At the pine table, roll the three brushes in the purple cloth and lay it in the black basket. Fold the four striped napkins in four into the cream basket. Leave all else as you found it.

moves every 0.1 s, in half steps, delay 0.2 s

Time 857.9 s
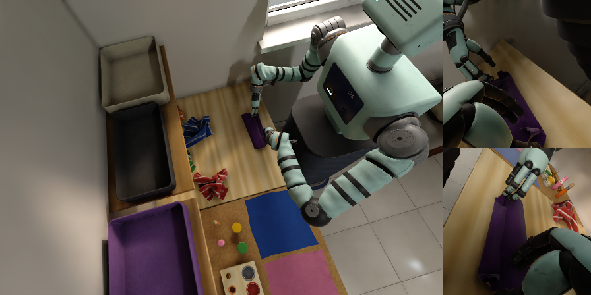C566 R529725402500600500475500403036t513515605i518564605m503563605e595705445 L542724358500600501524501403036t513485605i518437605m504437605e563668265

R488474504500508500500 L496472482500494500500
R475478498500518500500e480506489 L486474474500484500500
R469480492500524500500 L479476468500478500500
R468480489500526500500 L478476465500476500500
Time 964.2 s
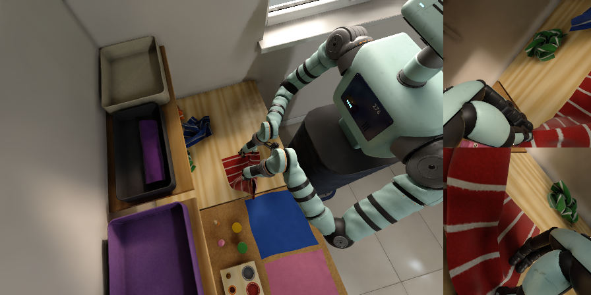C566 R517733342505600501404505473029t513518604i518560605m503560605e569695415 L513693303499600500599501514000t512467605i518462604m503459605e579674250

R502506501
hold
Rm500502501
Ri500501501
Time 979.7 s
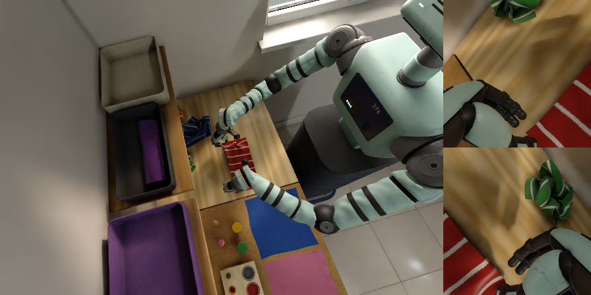C566 R485722354528596509410530468024t513521605i518557605m503558605e546681408 L498721298529595504595470513024t512479605i518442606m503442606e571672260

R523486493493472508500 L544480481503522510500
R523486495493470508500 L542480483503522510500
R520486496491472508500 L541480484502522511500
R520488496491472508500 L541480484501522511500
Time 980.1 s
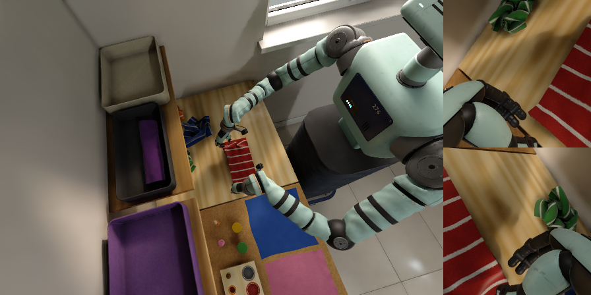C566 R490720353519598510417522448024t513521605i518557605m503558605e549683413 L507717294521598501598479496024t512479605i518442606m503442606e579673249

R521486494491472508500 L541480484501522509500
R521486494492472510500 L539480484503522510500
R523486495492470510500 L540480482502524511500
R522486497491470508500 L542482483502524511500
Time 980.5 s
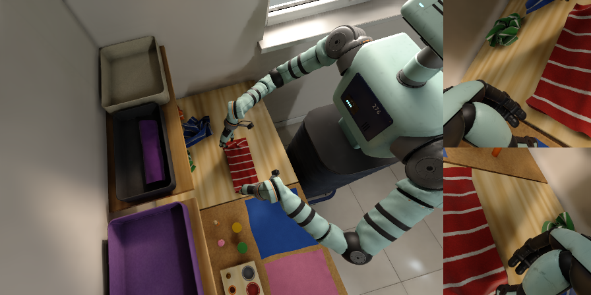C566 R494717352511599507430512430024t513521605i518557605m503558605e552683418 L516713290513599499597487479024t512479605i518442606m503442606e588673239

R520486496491472508500 L542482483502522511500
R520486496493472508500 L539480484503522510500
R521488494493472508500 L539480484501522509500
R518492491494470504500 L539482486500518506500
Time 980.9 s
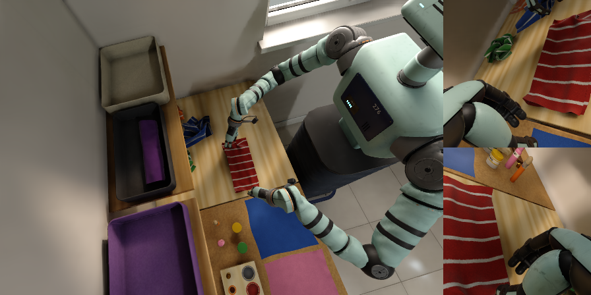C566 R498715351503600502447503415024t513521605i518557605m503558605e554684423 L524710286503600500592497462024t512479605i518442606m503442606e599671231

R515496488497468501500 L539484486502514501500
R513498487500468500500 L536484487501514498500
R513496487501470498500 L537484485500514500500
R512496489501470498500 L539484486500512500500
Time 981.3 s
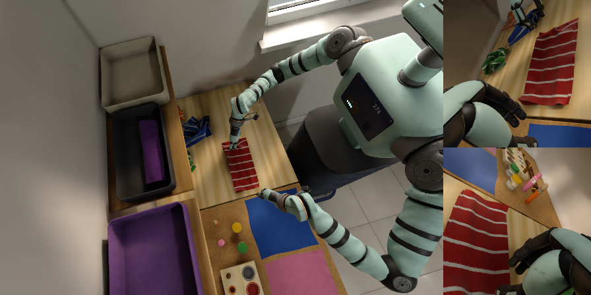C566 R501714348499600499468499405024t513521605i518557605m503558605e554683425 L533706283500600500587500450024t512479605i518442606m503442606e607667224

R513496487500468500500 L538484488501514498500
R513498487500468500500 L536486487501514498500
R513498487498468499500 L534486486500514500500
R513498487500468500500 L536484487500514500500
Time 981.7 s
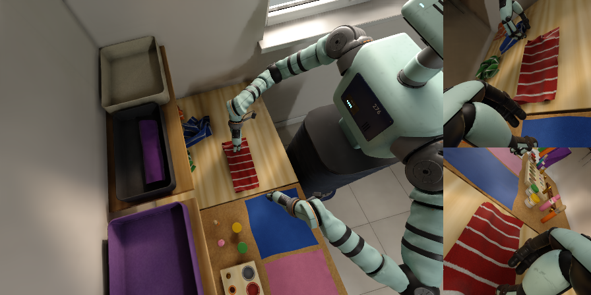C566 R503714346500600500492500400024t513521605i518557605m503558605e550680423 L541703280500600500581500441024t512479605i518442606m503442606e614661219

R512496489500472500500 L536484487500512500500
R508496494500484500500 L522490493
R504496499500494500500 L506494500501502498500
hold
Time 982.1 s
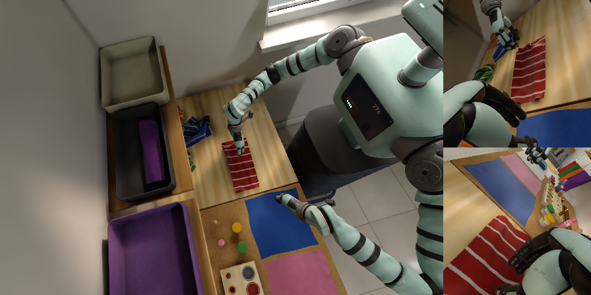C566 R505714343500600500512500401024t513521605i518557605m503558605e546678420 L547701277499600500575501434024t512479605i518442606m503442606e621654215

L501498503
hold
hold
hold
R503498503
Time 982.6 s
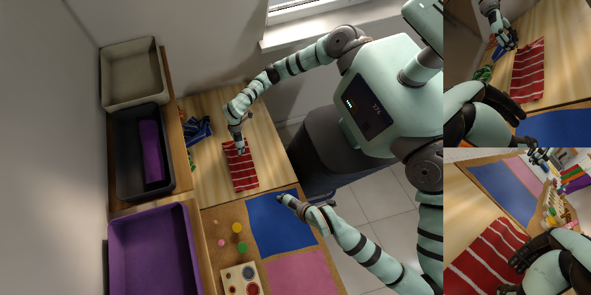C566 R505714343500600500515500401024t513521605i518557605m503558605e546678419 L548700276500600501575500434024t512479605i518442606m503442606e621653214

hold
hold
hold
R502516488t500495500i500506500m500505500
R502534475500498500500t500493500i500507500m500507500
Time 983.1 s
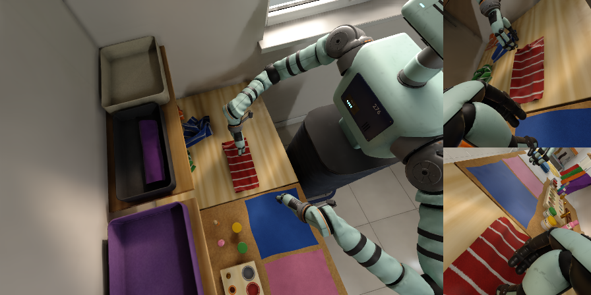C566 R506714343500600500515500401024t513521605i518557605m503558605e546678420 L548700276500600501575500434024t512479605i518442606m503442606e621653214

R501538471500496500500
R501536471500496500500
R503538472499496502500
R503536473499496502500
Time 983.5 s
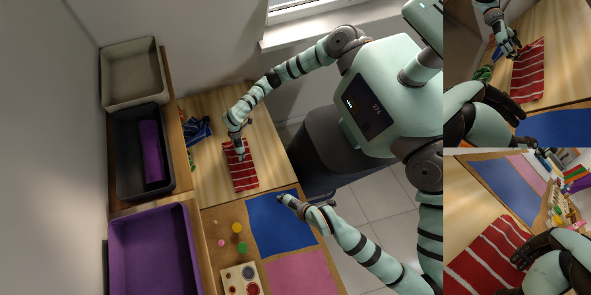C566 R506721338501600500517500401036t513515605i518564605m503564605e547680414 L548700276500600501575500434024t512479605i518442606m503442606e621653214

R503528484
R503520492
R501518498
R502516501
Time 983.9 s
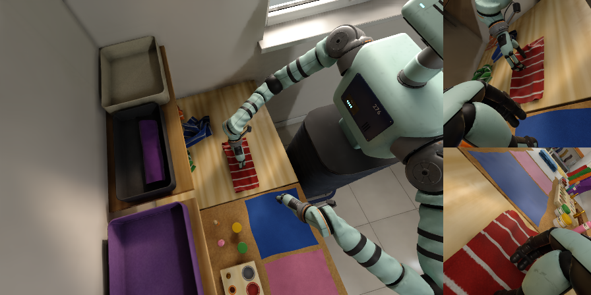C566 R506729333500600500519500402038t513514605i518564605m503565605e547682408 L548700276500600501575500434024t512479605i518442606m503442606e621653214

R502512501
R502508501
R502506501
R501506503
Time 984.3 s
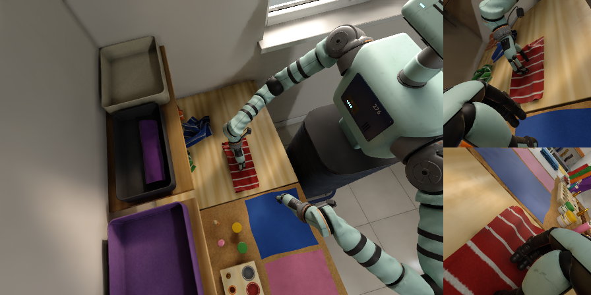C566 R506733332500600500519500402038t513514605i518564605m503565605e548683406 L548700276500600501575500434024t512479605i518442606m503442606e621653214

R501504503
hold
Rm501500500
hold
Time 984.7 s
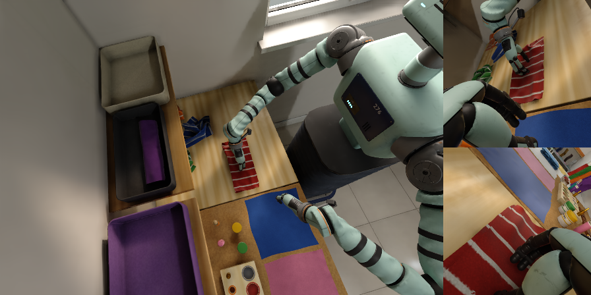C566 R506733332500600500519500402038t513514605i518564605m503565605e549683406 L548700276500600501575500434024t512479605i518442606m503442606e621653214

Rt500501500
Ri500501501
hold
Rm500500501
Rt500504500i500497500m500497500
Rt500505500i500494500m500495500
Rt500505500
Rt500505500i500494500m500495500
Rt500505500i500493500m500495500
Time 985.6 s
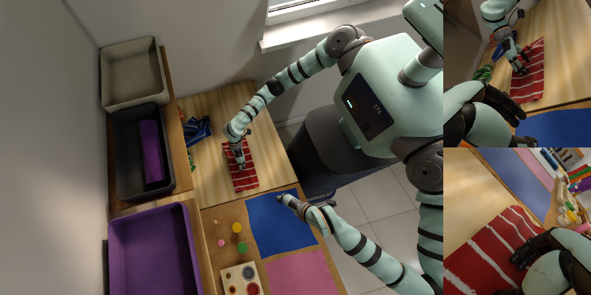C566 R506733332500600499519499402035t513515605i518563606m504563605e549683406 L548700276500600501575500434024t512479605i518442606m503442606e621653214

Rt500505500i500493500m500495500
Rt500505500i500493499m500495500
Rt500505500i500492499m500495500
Rt500505500i500492499m500495500
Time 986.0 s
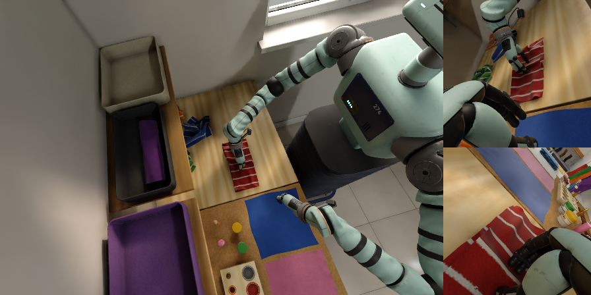C566 R506733332500600499519499402025t513520605i518557606m504557605e548683406 L548700276500600501575500434024t512479605i518442606m503442606e621653214

Rt500505500m500495500
Rt500506500i500495500m500495500
Rt500502499i500495500m500495500
Ri500495500m500495500
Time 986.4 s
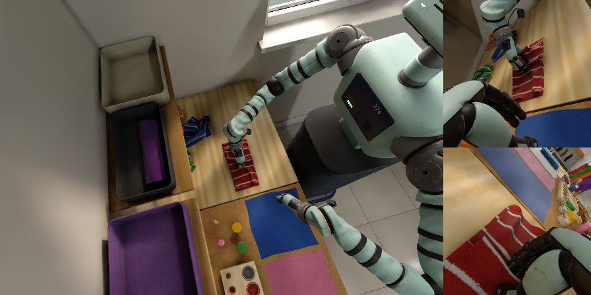C566 R506733332500600500519500402015t513523605i518549605m504551605e548683406 L548700276500600501575500434024t512479605i518442606m503442606e621653214

Ri500494500m500495500
Rt500501500i500494499m500495500
Ri500494499m500495500
Rt500501500i500495498m500495500
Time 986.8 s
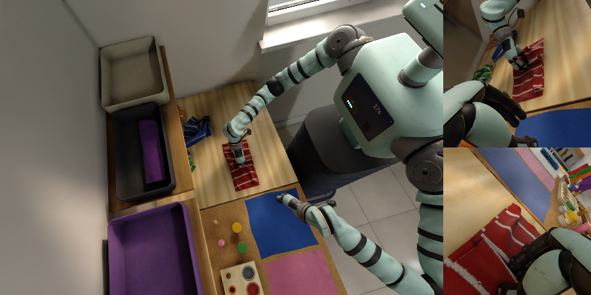C566 R506733332500600500519500402009t513523604i518545606m504545605e548683406 L548700276500600501575500434024t512479605i518442606m503442606e621653214

Rt500502500i499499500m500498500
Rt500508499i499497499m500498499
Rt501512497i499496498m500498498
Rt501513497i499494497m500497498
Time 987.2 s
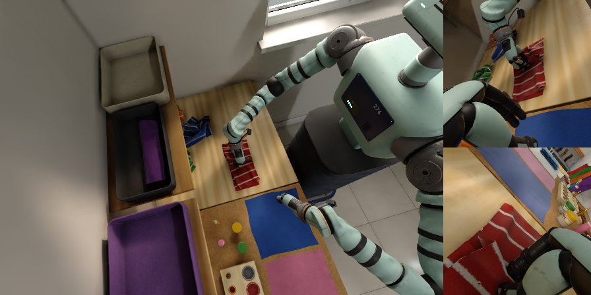C566 R506733332500600499519500402003t513523605i518539604m504540605e548683406 L548700276500600501575500434024t512479605i518442606m503442606e621653214

hold
hold
Ri500494498
hold
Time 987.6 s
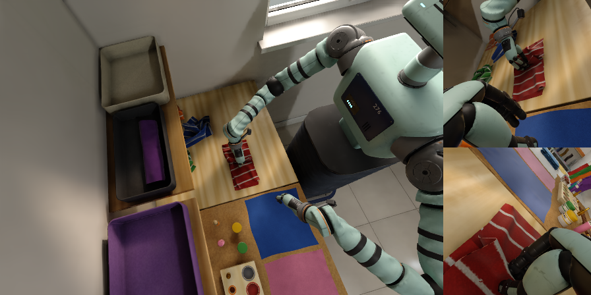C566 R506733332500600500519500402001t513526604i517540604m504541605e548683406 L548700276500600501575500434024t512479605i518442606m503442606e621653214

R501500503
R502496501
R502492501i499494497m500496499
R502490501
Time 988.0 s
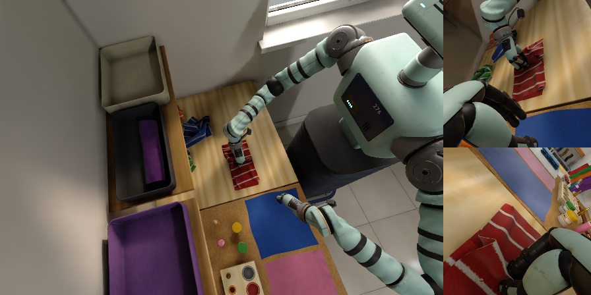C566 R506733332500600500519500402001t513526604i518539605m504540605e548683406 L548700276500600501575500434024t512479605i518442606m503442606e621653214

R501488503t500511497
R503488503
R502488501e501502496
R502486501
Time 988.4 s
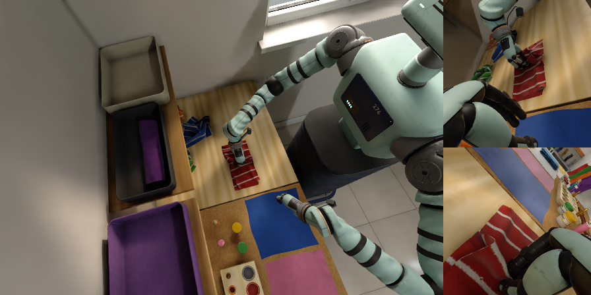C566 R506732332500600500519500402000t513527604i519539604m503540606e548683406 L548700276500600501575500434024t512479605i518442606m503442606e621653214

R501480503
R501474503
R501474503
R502476501
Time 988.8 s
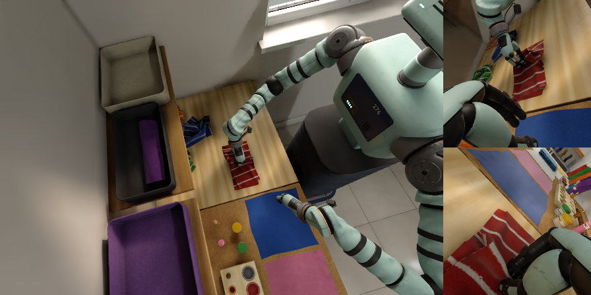C566 R506728332500600500519500402000t513527604i519539604m503540606e548683407 L548700276500600501575500434024t512479605i518442606m503442606e621653214

R502484501
hold
hold
R501486503
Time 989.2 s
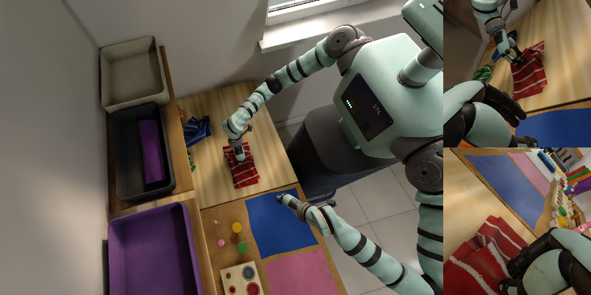C566 R506725332500600500519500402000t513527604i519539604m503540606e547682408 L548700276500600501575500434024t512479605i518442606m503442606e621653214

R501474503
R501470503
R502470501
R502470501
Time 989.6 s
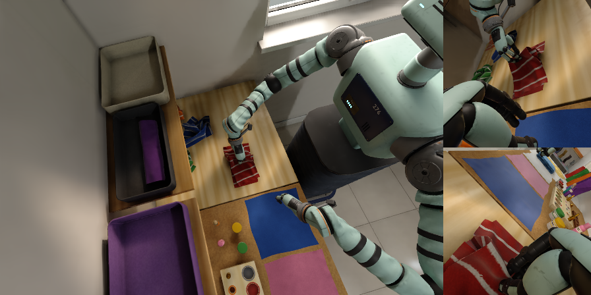C566 R506721332500600500519500402000t513527604i519539604m503540606e546681408 L548700276500600501575500434024t512479605i518442606m503442606e621653214

R501470503
R502468501
R502470501
R502482501
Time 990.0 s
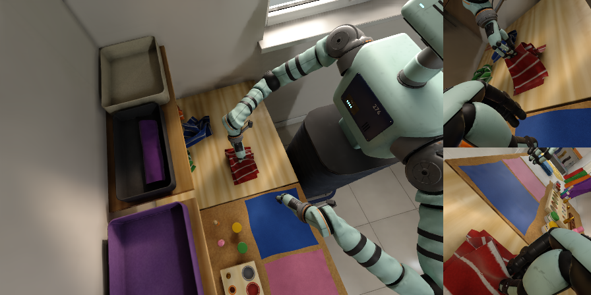C566 R506716332500600500519500402000t513527604i519539604m503540606e544679410 L548700276500600501575500434024t512479605i518442606m503442606e621653214

hold
R501496503
hold
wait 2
R502482501
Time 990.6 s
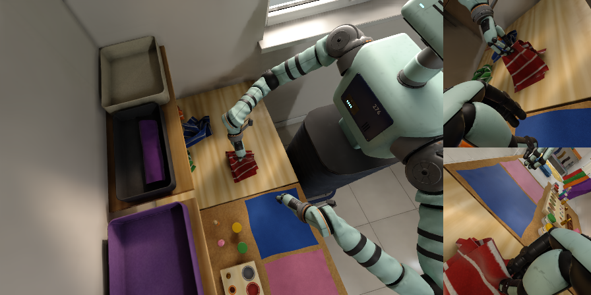C566 R506712332500600500519500402000t513527604i519539604m503540606e543677410 L548700276500600501575500434024t512479605i518442606m503442606e621653214

R502466501
R502462501
R501462503
R501462503
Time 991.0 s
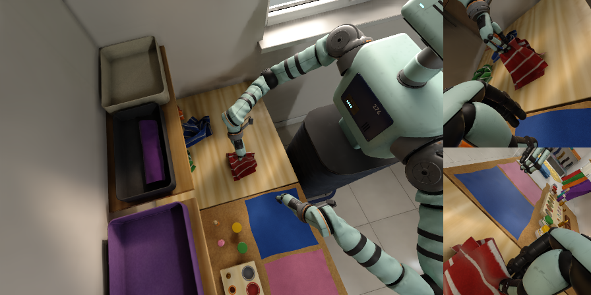C566 R506708332500600500519500402000t513527604i519539604m503540606e542676411 L548700276500600501575500434024t512479605i518442606m503442606e621653214

R501462503e490488499
R503462503
R502462501
R500462500
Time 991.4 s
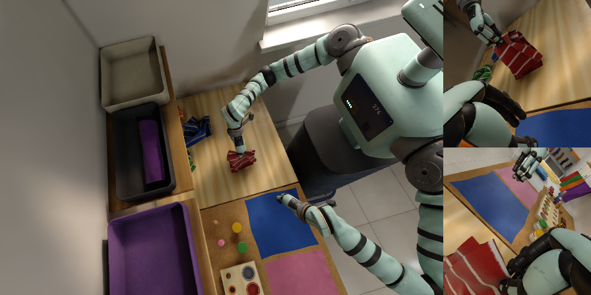C566 R506700332500600500519500402000t513527604i519539604m503540606e539673412 L548700276500600501575500434024t512479605i518442606m503442606e621653214

R502464501
R501476503
hold
hold
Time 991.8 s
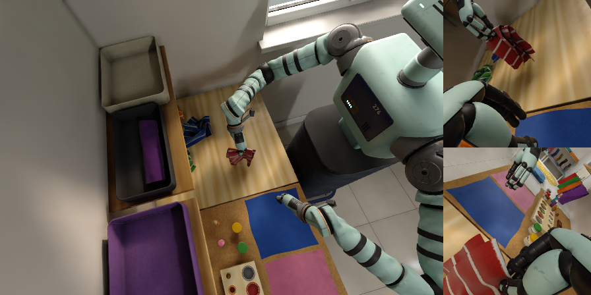C566 R506693332500600500519500402000t513527604i519539604m503540606e536669412 L548700276500600501575500434024t512479605i518442606m503442606e621653214

hold
hold
hold
hold
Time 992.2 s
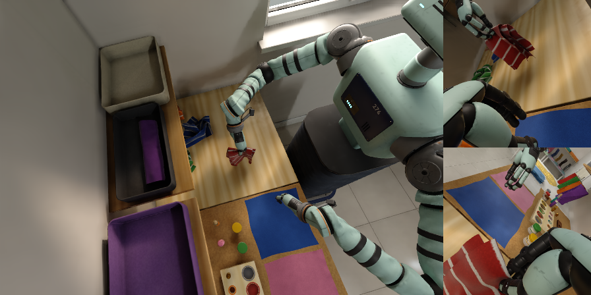C566 R506692332500600500519500402000t513527604i519539604m503540606e536668412 L548700276500600501575500434024t512479605i518442606m503442606e621653214

hold
hold
hold
hold
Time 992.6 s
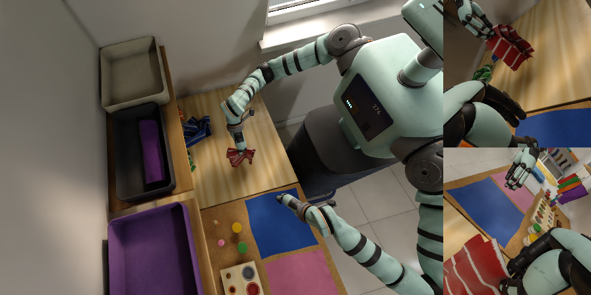C566 R506693332500600500519500402000t513527604i519539604m503540606e536668412 L548700276500600501575500434024t512479605i518442606m503442606e621653214

hold
hold
hold
hold
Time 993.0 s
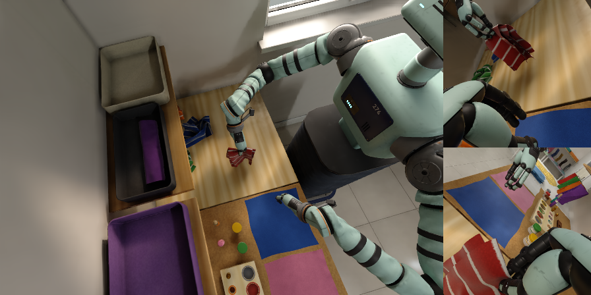C566 R506693332500600500519500402000t513527604i519539604m503540606e536668412 L548700276500600501575500434024t512479605i518442606m503442606e621653214

hold
hold
R498472506498510499500
R492448510496522501500
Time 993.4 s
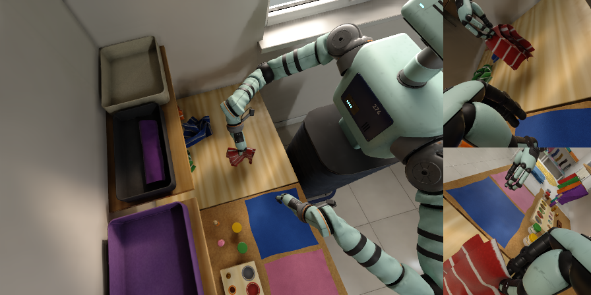C566 R506693332500600500519500402000t513527604i519539604m503540606e536668412 L548700276500600501575500434024t512479605i518442606m503442606e621653214

R489442513496524501500
R491442514494524500500
R492442512494524500500e493482515
R492442512496524501500e492480512
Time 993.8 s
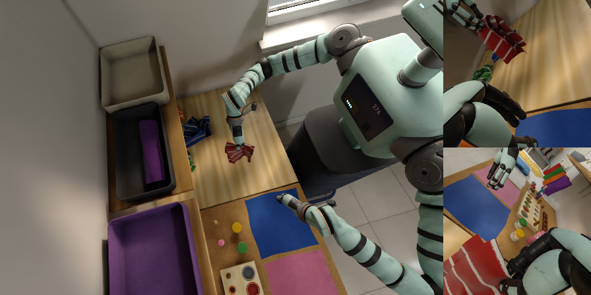C566 R504683334500600497504497400000t513527604i519539604m503540606e534665415 L548700276500600501575500434024t512479605i518442606m503442606e621653214

R491440514496526501500e489476513
R491440514496526501500
R492442512496524499500
R490442511494524500500 L502496501
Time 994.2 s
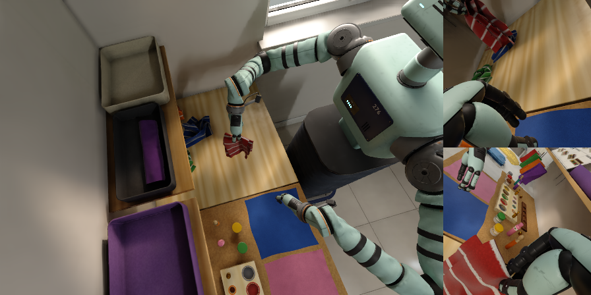C566 R502672336498600494487494401000t513527604i519539604m503540606e533660419 L548700276500600501575500434024t512479605i518442606m503442606e621653214

R487440514492522504500
R481436519491522508500
R479436518489522507500e496478511
R481434519489522507500e496480507
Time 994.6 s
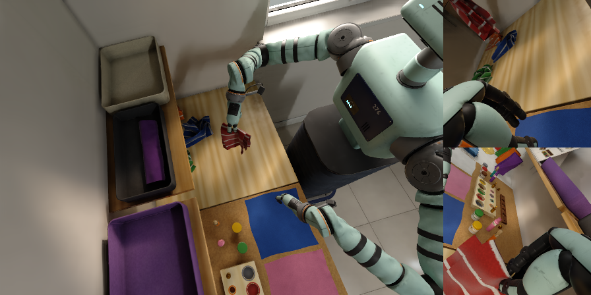C566 R498657338495599489467488406000t513527604i519539604m503540606e530653423 L548700276500600501575500434024t512479605i518442606m503442606e621653214

R481436519489522509500
R480436516489522509500
R480436516489522509500
R482436517489522509500
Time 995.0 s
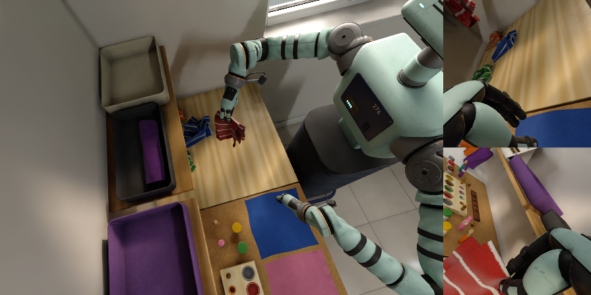C566 R493644342487598482453478415000t513527604i519539604m503540606e529648425 L548700276500600501575500434024t512479605i518442606m503442606e621653214

R480436516490522509500
R480438516491522508500
R480436516489522507500e493476496
R480436516489522509500
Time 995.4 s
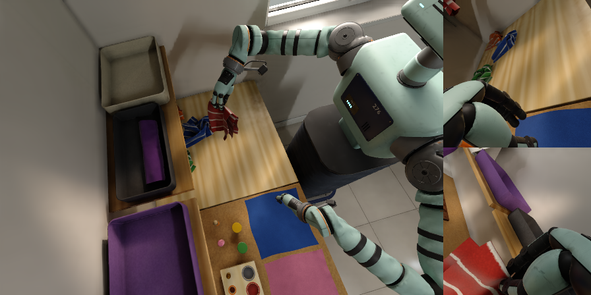C566 R489631345479595478442469424000t513527604i519539604m503540606e528641427 L548700276500600501575500434024t512479605i518442606m503442606e621653214

R480438516489522509500
R479438518489524509500
R480436516490524509500
R480438514490522509500
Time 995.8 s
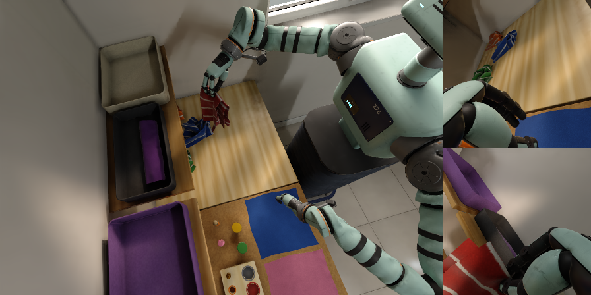C566 R483616348468591474431459440000t513527604i519539604m503540606e526635427 L548700276500600501575500434024t512479605i518442606m503442606e621653214

R473446516492520510500
R464456518494520511500
R460460518494520511500
R460460518494520511500
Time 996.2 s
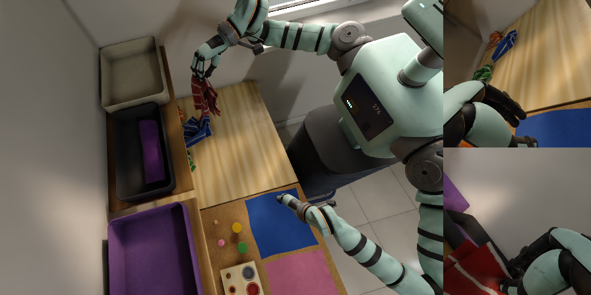C566 R476604351458587475426451455000t513527604i519539604m503540606e525627425 L548700276500600501575500434024t512479605i518442606m503442606e621653214

R462458519496520513500
R462458519496518513500
R460458518496518511500
R460458518494518511500
